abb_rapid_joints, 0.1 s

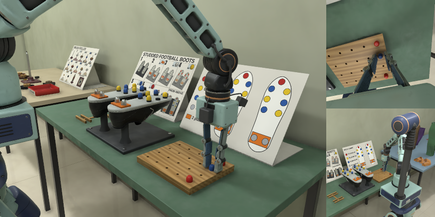R joints 48 54 20 87 -23 44 -21, 493 -311 33, -1 1 -100, 5 -100 -1, 27. Torso joints 379. Base. Camera -37 -772 404, 58 76 -30, 79 -61 0
MoveAbsJ [47.5,54.2,20.1,86.8,-23.4,43.7,-20.6], vmax, fine, tool0;
g_MoveTo 27.2;
Set_torso [379.1];
Set_base [0.0,0.0,0.0];

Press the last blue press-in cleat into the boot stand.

MoveAbsJ [47.5,54.4,20.0,86.8,-23.5,43.5,-20.5], vmax, fine, tool0;
Set_base [0.0,-0.1,0.0];
